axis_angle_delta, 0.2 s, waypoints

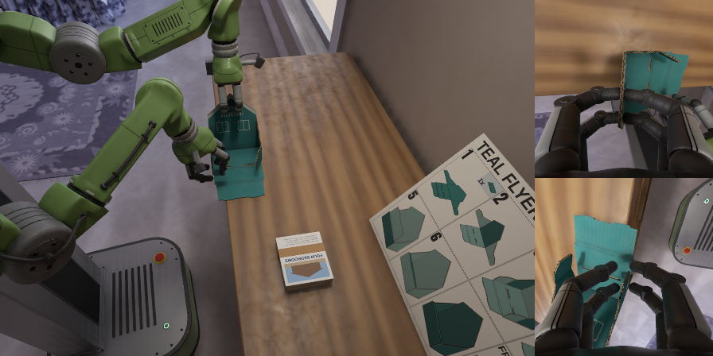R 397 39 792, 29 9 -95, -95 -7 -30, 16, tips 18 -16 146, 18 16 146, -18 15 146, -18 -14 146. L 476 163 862, -2 -16 -99, -13 -98 16, 0, tips 17 5 128, 18 -9 129, -18 -9 129, -18 6 127. Base. Camera 369 -500 1406, 19 60 -78, 96 -28 1

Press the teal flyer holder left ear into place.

right position: 0.0 -0.1 0.0; rotation: 0.77 0.58 -0.28 0.1; gripper: 0.7; thumb: 0.0 0.5 0.1; index: 0.0 -0.4 0.1; middle: 0.0 -0.3 0.1; ring: 0.0 0.3 0.1
left position: -0.2 0.0 -0.4; rotation: 0.62 0.78 0.03 0.3; thumb: 0.1 -1.4 -1.2; index: 0.0 2.0 -1.3; middle: 0.0 2.1 -1.5; ring: -0.1 -1.7 -1.2
base: 0.0 0.0 0.0
